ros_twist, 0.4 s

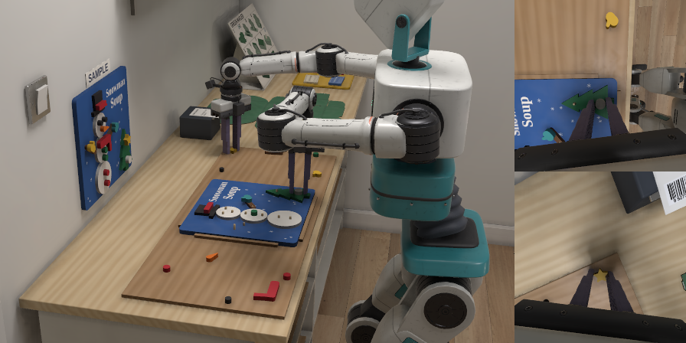R 582 -426 824, 0 0 -100, -58 -81 0, 30. L 330 -125 845, 0 0 -100, -100 -9 0, 26. Base. Camera 132 1714 1701, 15 -90 -40, -98 -17 1

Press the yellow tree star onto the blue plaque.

right_twist: {linear: {x: -0.011, y: 0.018, z: 0.071}, angular: {x: 0.00, y: 0.00, z: 0.02}}
right_gripper: {position: 0.028}
left_twist: {linear: {x: 0.009, y: 0.019, z: 0.065}, angular: {x: 0.00, y: 0.00, z: -0.04}}
left_gripper: {position: 0.026}
cmd_vel: {linear: {x: 0.000, y: 0.000}, angular: {z: 0.000}}
